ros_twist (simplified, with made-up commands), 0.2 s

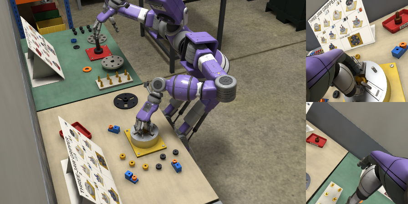R 421 -156 331, 0 0 -100, 100 0 0, 96, tips 15 -12 123, 21 106 124, 4 106 125, -13 107 122. L 444 356 86, 0 0 -100, -90 -43 0, 33, tips 14 -22 125, 22 -69 123, 6 -71 125, -10 -41 63. Base. Camera 888 1447 1211, -32 -70 -64, -90 43 -2

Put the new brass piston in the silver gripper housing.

right_twist: {linear: {x: 0.000, y: 0.000, z: 0.000}, angular: {x: 0.00, y: 0.00, z: 0.00}}
right_gripper: {position: 0.096}
right_thumb: {thumb_x: 0.000, thumb_y: 0.000, thumb_z: 0.000}
right_index: {index_x: 0.000, index_y: 0.000, index_z: 0.000}
right_middle: {middle_x: 0.000, middle_y: 0.000, middle_z: 0.000}
right_ring: {ring_x: 0.000, ring_y: 0.000, ring_z: 0.000}
left_twist: {linear: {x: 0.000, y: 0.000, z: 0.000}, angular: {x: 0.00, y: 0.00, z: 0.00}}
left_gripper: {position: 0.039}
left_thumb: {thumb_x: 0.000, thumb_y: 0.000, thumb_z: 0.000}
left_index: {index_x: 0.004, index_y: -0.008, index_z: 0.004}
left_middle: {middle_x: 0.000, middle_y: 0.000, middle_z: 0.000}
left_ring: {ring_x: 0.000, ring_y: 0.000, ring_z: 0.000}
cmd_vel: {linear: {x: 0.000, y: 0.000}, angular: {z: 0.00}}
